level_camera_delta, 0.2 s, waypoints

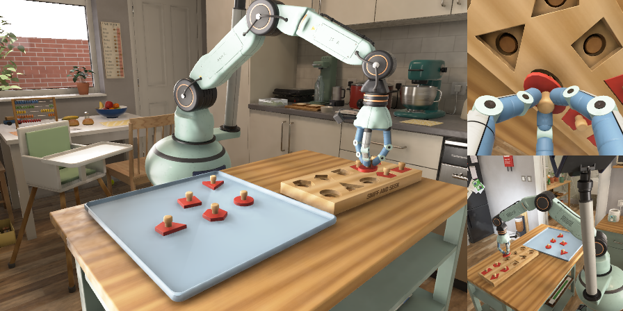R 369 250 872, -1 100 0, 59 0 80, 13, tips 0 -13 146, 12 7 146, -14 8 146. Base. Camera 1224, 0 26 97, 100 0 0

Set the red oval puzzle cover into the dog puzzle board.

R509514501500497499487t500510495i487494492m513492492
